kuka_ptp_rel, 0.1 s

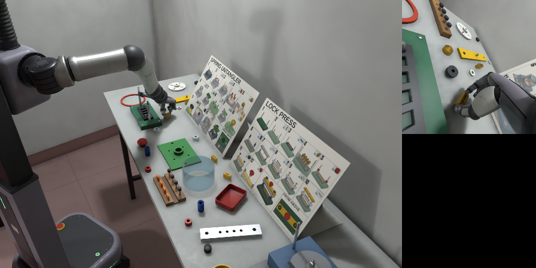R joints 99 35 31 84 40 22 -82, 579 -208 20, 0 0 -100, 100 -2 0, 17, tips 13 15 104, 13 51 106, 5 37 60, -8 34 54. Torso joints 810. Base. Camera -482 -1196 887, 66 49 -57, 59 -81 -2

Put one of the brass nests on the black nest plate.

GRIP(1.2)
SET_middle({middle_x 0.0, middle_y 0.1, middle_z -1.2})
